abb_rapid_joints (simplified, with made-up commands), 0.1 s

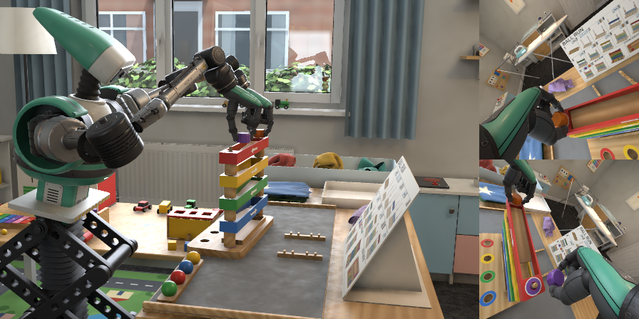R joints 104 42 -61 102 82 -87 24, 525 -95 335, 0 0 -100, 82 57 0, 16, tips 15 25 124, 15 66 125, 7 45 63, -10 43 56, -22 42 51. L joints 133 56 -99 111 80 -81 60, 534 183 307, 0 0 -100, -100 -9 0, 14, tips 13 -26 124, 20 -66 125, 6 -44 70, -10 -42 62, -21 -41 55. Torso joints 186. Base. Camera 731 -1541 549, -15 97 -19, 99 15 1
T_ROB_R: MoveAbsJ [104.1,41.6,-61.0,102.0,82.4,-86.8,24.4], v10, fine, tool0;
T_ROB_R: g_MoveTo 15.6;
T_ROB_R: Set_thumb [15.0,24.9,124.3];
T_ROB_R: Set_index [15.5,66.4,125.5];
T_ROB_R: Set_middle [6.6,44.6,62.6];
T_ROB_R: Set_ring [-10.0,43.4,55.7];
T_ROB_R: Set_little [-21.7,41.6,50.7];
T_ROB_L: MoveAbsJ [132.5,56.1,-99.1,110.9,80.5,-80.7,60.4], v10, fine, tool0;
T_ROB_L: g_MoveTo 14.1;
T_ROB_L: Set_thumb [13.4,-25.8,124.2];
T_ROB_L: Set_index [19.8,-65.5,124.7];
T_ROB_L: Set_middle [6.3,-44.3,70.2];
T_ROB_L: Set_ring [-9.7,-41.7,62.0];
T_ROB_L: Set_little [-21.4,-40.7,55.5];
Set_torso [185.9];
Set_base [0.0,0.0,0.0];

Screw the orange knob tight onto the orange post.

T_ROB_R: MoveAbsJ [104.1,41.2,-61.2,101.7,82.3,-86.9,24.5], v20, fine, tool0;
T_ROB_R: g_MoveTo 1.0;
T_ROB_R: Set_thumb [16.0,33.9,122.3];
T_ROB_R: Set_index [16.6,57.7,123.5];
T_ROB_R: Set_middle [6.6,44.6,62.5];
T_ROB_R: Set_ring [-10.0,43.5,55.8];
T_ROB_R: Set_little [-21.6,41.5,50.7];
T_ROB_L: MoveAbsJ [132.4,56.4,-99.1,110.7,80.4,-80.5,59.9], v20, fine, tool0;
T_ROB_L: g_MoveTo 0.5;
T_ROB_L: Set_thumb [7.4,-46.8,120.2];
T_ROB_L: Set_index [22.2,-48.9,119.7];
T_ROB_L: Set_middle [6.3,-44.3,70.3];
T_ROB_L: Set_ring [-9.7,-41.7,62.2];
T_ROB_L: Set_little [-21.1,-40.7,54.9];
Set_base [0.0,0.1,0.0];
